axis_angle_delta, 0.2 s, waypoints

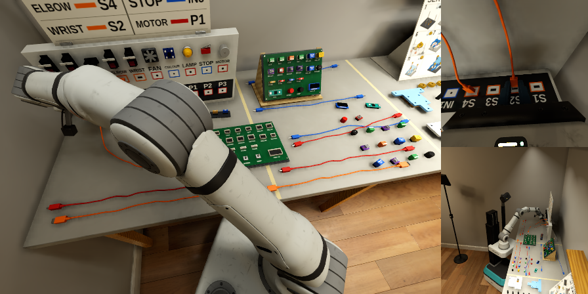R 262 721 66, 49 30 -82, -52 85 0, 15. Base. Head 21 56. Camera -10 176 498, 52 20 -83, 36 -93 0

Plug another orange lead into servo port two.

position: 0.0 0.0 0.1; rotation: -0.68 0.61 -0.41 0.6; gripper: 0.0
base: 0.0 0.0 0.0
head: -0.1 0.0
